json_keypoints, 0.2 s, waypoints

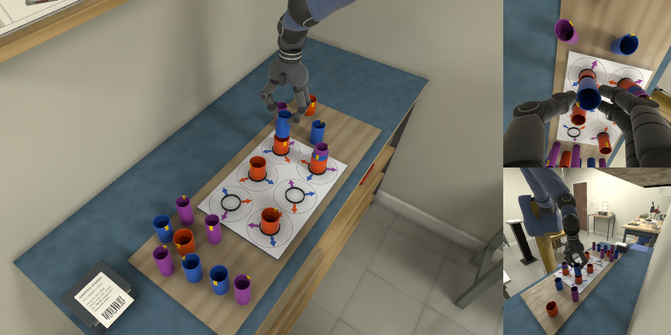R 378 -919 170, 4 8 -100, -83 56 1, 35, tips 0 -29 176, 15 29 178, -15 29 178. Camera 583 -109 887, -9 -65 -76, -99 13 0
{"arm": {"points": [373.1, -929.7, 289.1, 400.9, -935.1, 169.3, 355.3, -903.9, 170.0], "thumb": [0.0, -29.2, 176.3], "index": [15.2, 28.6, 178.0], "middle": [-15.2, 28.6, 177.9]}}

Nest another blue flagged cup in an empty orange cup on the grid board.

{"arm": {"points": [374.3, -929.8, 286.2, 397.7, -928.4, 166.8, 362.7, -908.2, 167.0], "thumb": [0.0, -21.3, 174.2], "index": [15.2, 21.2, 175.9], "middle": [-15.2, 23.4, 176.8]}}
